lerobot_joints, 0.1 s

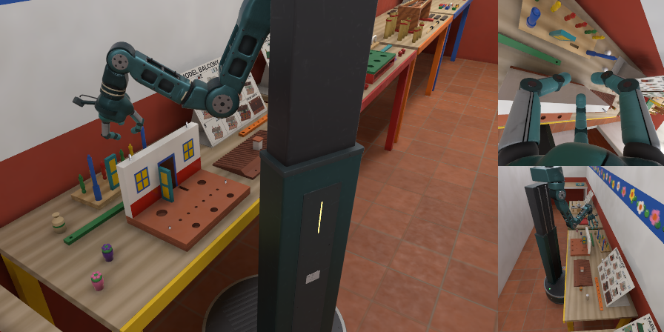R joints -68 16 107 1 -100 124, 300 351 250, 48 -22 -85, 37 -83 42, 38, tips 0 -28 153, 24 14 153, -24 14 153. Torso joints 804. Base. Camera -789 553 774, 74 -42 -53, -49 -87 0
{"j1.pos": -68.3, "j2.pos": 16.4, "j3.pos": 107.1, "j4.pos": 1.0, "j5.pos": -100.3, "j6.pos": 123.7, "grip.pos": 26, "thumb_x.pos": 0.0, "thumb_y.pos": -27.5, "thumb_z.pos": 152.7, "index_x.pos": 23.6, "index_y.pos": 13.6, "index_z.pos": 152.8, "middle_x.pos": -23.8, "middle_y.pos": 13.7, "middle_z.pos": 152.6, "t1.pos": 804.3, "forward.pos": 0.0, "left.pos": 0.0, "turn_left.pos": 0.0}

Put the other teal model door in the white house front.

{"j1.pos": -65.2, "j2.pos": 22.3, "j3.pos": 95.9, "j4.pos": 0.5, "j5.pos": -95.2, "j6.pos": 128.8, "grip.pos": 26, "thumb_x.pos": 0.0, "thumb_y.pos": -27.6, "thumb_z.pos": 152.7, "index_x.pos": 23.5, "index_y.pos": 14.1, "index_z.pos": 152.7, "middle_x.pos": -24.1, "middle_y.pos": 13.5, "middle_z.pos": 152.5, "t1.pos": 804.3, "forward.pos": 0.0, "left.pos": 0.0, "turn_left.pos": 0.0}
